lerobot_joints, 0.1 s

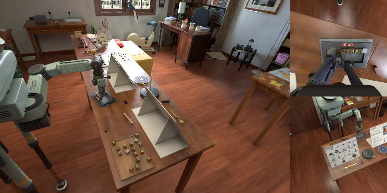R joints -93 98 77 113 -103 -99 144, 584 255 64, 0 0 -100, -25 97 0, 10. Torso joints 550. Base. Camera 457 -680 746, 37 71 -60, 90 -42 6
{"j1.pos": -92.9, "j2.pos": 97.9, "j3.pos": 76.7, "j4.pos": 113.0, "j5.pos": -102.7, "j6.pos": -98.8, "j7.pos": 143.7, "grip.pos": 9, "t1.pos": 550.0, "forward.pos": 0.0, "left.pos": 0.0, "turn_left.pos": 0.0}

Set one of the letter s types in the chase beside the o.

{"j1.pos": -92.9, "j2.pos": 97.6, "j3.pos": 76.9, "j4.pos": 112.7, "j5.pos": -102.8, "j6.pos": -98.9, "j7.pos": 143.8, "grip.pos": 6, "t1.pos": 550.0, "forward.pos": 0.0, "left.pos": -0.2, "turn_left.pos": 0.0}
